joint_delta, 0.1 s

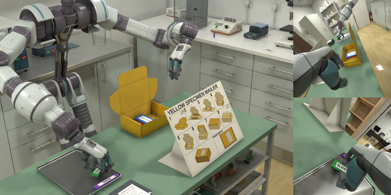R joints 99 57 -109 71 110 -30 -23, 817 -460 900, 0 0 -100, 90 44 0, 16, tips 25 33 133, 26 83 135, 9 55 81. L joints 57 52 -30 105 91 -79 -35, 652 246 1084, 3 -8 -100, -32 94 -9, 44, tips 21 -26 153, 30 -90 155, 6 -90 154. Torso joints 529. Base. Camera 1962 -1328 1905, -63 65 -42, 72 69 -2

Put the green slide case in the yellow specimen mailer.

R508504501506495491507496t500502499i500497498m500500500 L500500500500500500500501t500500500i500500500m500500500 B500500500
